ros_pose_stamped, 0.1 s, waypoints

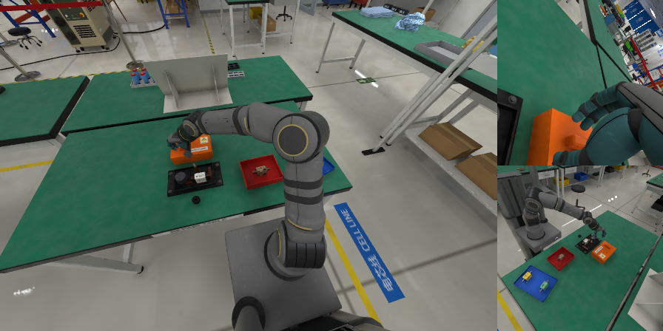R 500 296 122, 18 2 -98, 51 85 11, 38, tips 13 14 105, 18 65 106, 3 64 105. Base. Head -14 54. Camera 10 141 623, 57 -14 -81, -24 -97 0
pose: {position: {x: 0.4996, y: 0.2957, z: 0.1217}, orientation: {x: 0.271, y: 0.958, z: 0.035, w: 0.084}}
gripper: {position: 0.0379}
thumb: {thumb_x: 0.0131, thumb_y: 0.0140, thumb_z: 0.1045}
index: {index_x: 0.0176, index_y: 0.0645, index_z: 0.1055}
middle: {middle_x: 0.0032, middle_y: 0.0644, middle_z: 0.1050}
base: {forward: 0.0000, left: 0.0000, turn_left: 0.000}
head: {pan: -0.245, tilt: 0.949}

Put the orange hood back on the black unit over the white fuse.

pose: {position: {x: 0.5200, y: 0.3084, z: 0.1217}, orientation: {x: 0.167, y: 0.973, z: -0.029, w: 0.160}}
gripper: {position: 0.0416}
thumb: {thumb_x: 0.0131, thumb_y: 0.0120, thumb_z: 0.1045}
index: {index_x: 0.0175, index_y: 0.0661, index_z: 0.1055}
middle: {middle_x: 0.0032, middle_y: 0.0664, middle_z: 0.1050}
base: {forward: 0.0002, left: 0.0007, turn_left: 0.001}
head: {pan: -0.244, tilt: 0.948}
